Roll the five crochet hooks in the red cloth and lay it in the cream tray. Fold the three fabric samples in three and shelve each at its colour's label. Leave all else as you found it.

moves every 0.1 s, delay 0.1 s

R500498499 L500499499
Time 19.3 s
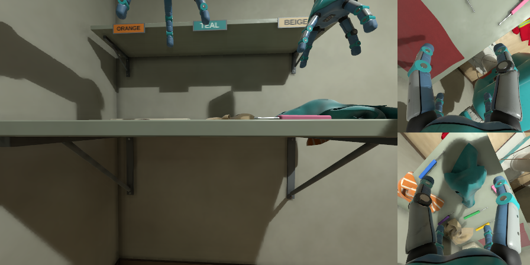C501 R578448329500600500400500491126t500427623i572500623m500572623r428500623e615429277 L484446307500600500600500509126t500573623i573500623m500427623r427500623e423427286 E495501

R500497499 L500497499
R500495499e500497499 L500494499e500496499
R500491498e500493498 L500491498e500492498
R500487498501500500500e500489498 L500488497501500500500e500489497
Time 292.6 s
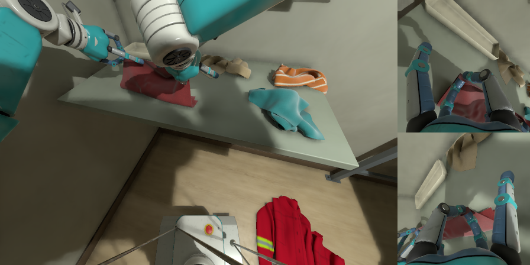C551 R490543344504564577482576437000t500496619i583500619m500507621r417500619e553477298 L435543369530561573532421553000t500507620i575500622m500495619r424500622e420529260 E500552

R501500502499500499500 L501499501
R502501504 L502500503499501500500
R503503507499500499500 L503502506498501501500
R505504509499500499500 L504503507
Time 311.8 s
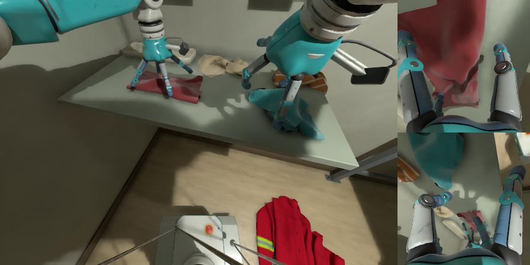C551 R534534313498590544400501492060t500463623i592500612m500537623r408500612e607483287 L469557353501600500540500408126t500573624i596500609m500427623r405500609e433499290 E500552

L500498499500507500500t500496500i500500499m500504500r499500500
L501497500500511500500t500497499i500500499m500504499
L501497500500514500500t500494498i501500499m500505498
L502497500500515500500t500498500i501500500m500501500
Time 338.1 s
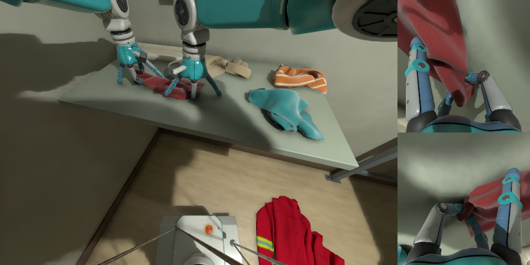C551 R494564344495600501494498600001t500493620i587500616m500507619r413500616e541493289 L446564363506600499501499400002t500504620i584500618m500489618r416500618e438484296 E500552

Rr506500503
Rr506500503 Lt500490494i496500502m500511495r504500502
Ri499500501r506500503 Lt500489493i496500502m500512494r503500502
Ri498500501r506500503 Lt500488493i496500502m500514493
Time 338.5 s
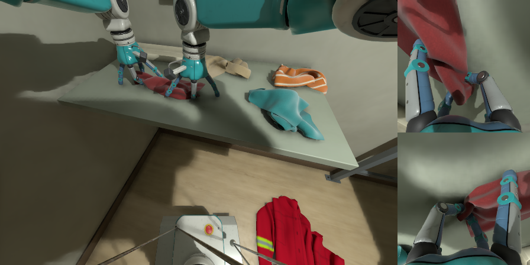C551 R494564344495600502494498600001t500493620i585500618m500507619r418500619e541493289 L446564363505600499501499400002t500504621i581500619m500489619r419500620e438484296 E500552

Ri499500501 Lt500486491i496500502m500516491
Lt500483488m500520487r501500500
Ri502500498 Lt500481485i497500501m500524483r500500499
Lt500478483m500527480
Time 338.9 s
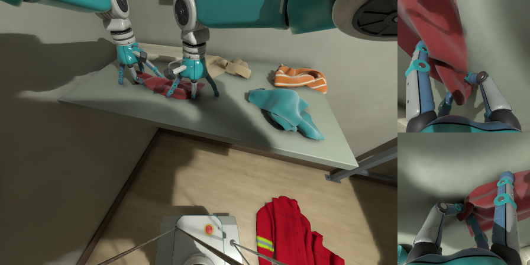C551 R494564344495600502494498600001t500493620i582500619m500507619r420500619e541492289 L446564363505600499501499400002t500504621i578500621m500489619r419500620e439484296 E500552

Lt500477480i497500501m500529477r503500501
Rr504500502 Lt500476480r505500503
hold
Lr504500502
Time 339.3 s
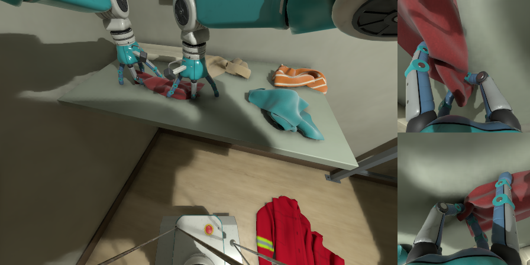C551 R494564344495600502494498600001t500493620i581500620m500507619r420500620e541492289 L446564364505600499501499400001t500504621i576500621m500490619r421500620e439484296 E500552

Lr503500501
Rr504500502 Lr502500501
R500498499 L500499499r503500501e491508500
R500496499 L500498499e485512498
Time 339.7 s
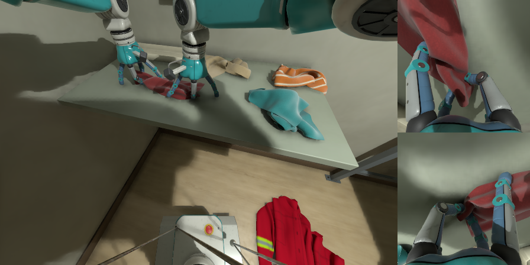C551 R494564344495600502494498600001t500493620i581500620m500507619r420500620e541492289 L446564364505600499501499400000t500504621i576500621m500490619r422500621e438484296 E500552

R500494499r504500502 L498495499500500500500e482513497
R501492498 L497493498500499501500e480513496
R501492498500500500500 L497491498
R500492498 L497491498500499501500
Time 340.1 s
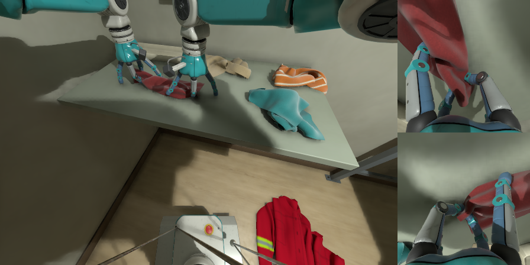C551 R494562343495600502494498600001t500493620i580500620m500507619r424500622e544493289 L445562363504600499502498400000t500504621i576500621m500490619r424500622e431489295 E500552

R500492498 L497491499
R501492498 L497491498501500501500
R501492499 L497491498501500501500
R500491499 L496492498500499501500
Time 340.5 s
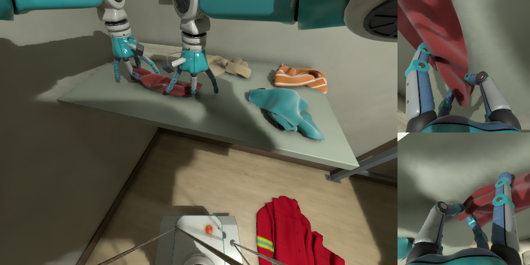C552 R494559343495600501494498600001t500493620i580500620m500507619r425500622e546493290 L444559363503600499503499400000t500504621i575500622m500490619r425500622e426491294 E500552

R500491498 L498491499
R501491498 L498491499501499501500
R500492498 L498491499
R499491498 L497491498500500501500
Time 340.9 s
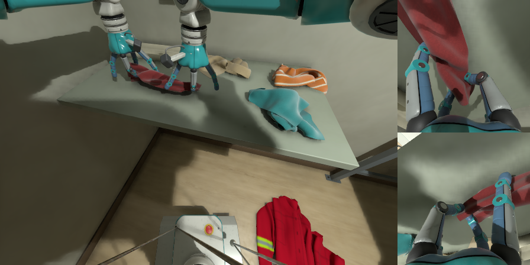C552 R494556343495600501494498600001t500493620i580500620m500507619r425500622e547493291 L443556363502600500504500400000t500504621i575500622m500490619r425500622e423492293 E500552

R500492498 L498492498
R501494499 L499495498500499501500
R500496499 L499497499
R500497499
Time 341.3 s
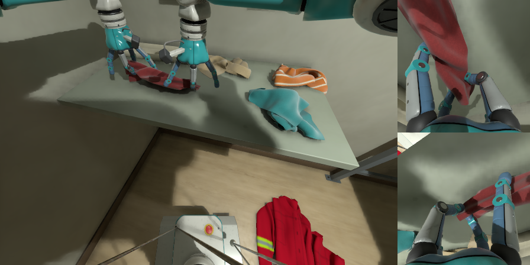C551 R494553342495600501494498600001t500493620i580500620m500507619r425500622e548492291 L442554362500600500505500400000t500504621i575500622m500490619r425500622e421492293 E500552

hold
L500498499
hold
L499498499
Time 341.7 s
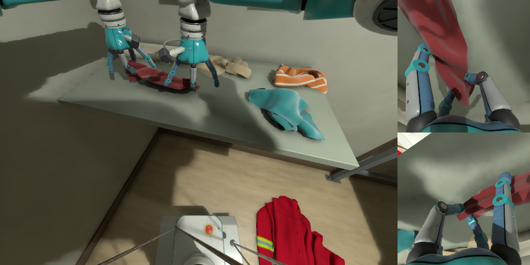C552 R494553342495600501494498600001t500493620i580500620m500507619r425500622e548492291 L442553362500600500505500400000t500504621i575500622m500490619r425500622e421492293 E500552

hold
hold
hold
hold
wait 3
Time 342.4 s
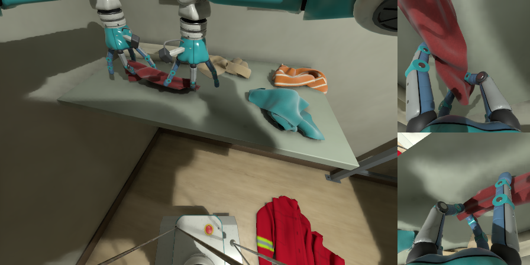C552 R494553342495600501494498600001t500493620i580500620m500507619r425500622e548492291 L442553362500600500505500400000t500504621i575500622m500490619r425500622e421492293 E500552

hold
hold
hold
hold
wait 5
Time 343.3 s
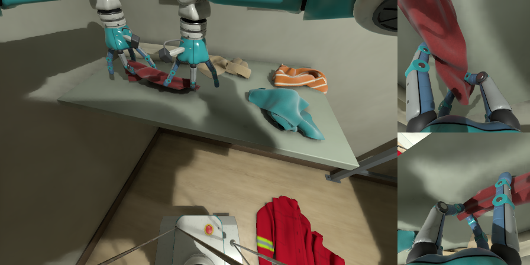C552 R494553342495600501494498600001t500493620i580500620m500507619r425500622e548492291 L442553362500600500505500400000t500504621i575500622m500490619r425500622e421492293 E500552

hold
hold
hold
hold
hold
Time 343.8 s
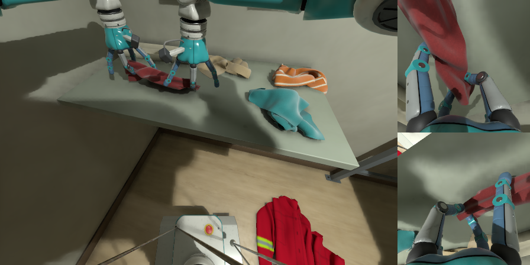C552 R494553342495600501494498600001t500493620i581500620m500507619r425500622e548492291 L442553362500600500505500400000t500504621i575500622m500490619r425500622e421492293 E500552

hold
hold
hold
hold
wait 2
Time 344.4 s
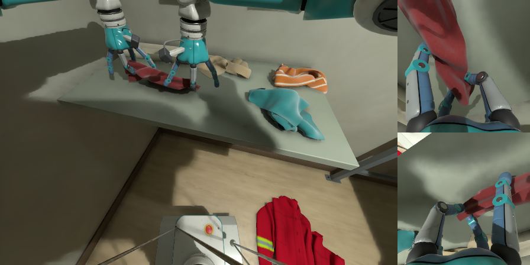C552 R494553342495600501494498600001t500493620i581500620m500507619r425500622e548492291 L442553362500600500505500400000t500504621i575500622m500490619r425500622e421492293 E500552

hold
hold
hold
hold
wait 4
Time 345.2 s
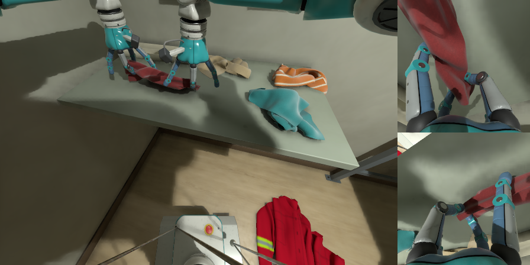C552 R494553342495600501494498600001t500493620i581500620m500507619r425500622e548492291 L442553362500600500505500400000t500504621i575500622m500490619r425500622e421492293 E500552

hold
hold
R499495499502500500500 L498495499502500499500
R497492499504500501500 L496492498504500499500
R495489501506500501500 L493489498506500499500
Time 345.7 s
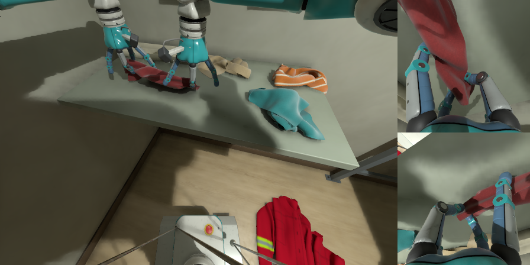C552 R493552342495600503494496600001t500493620i581500620m500507619r425500622e549492291 L442552362501600501505501400000t500504621i575500622m500490619r425500622e420493293 E500552

R494488502508500502500e509499503 L491487498507500498500
R494489503509500502500 L491489499508500498500
R494492503509500501500 L491492501508500498500
R494495504509501501500 L492494502508500498500
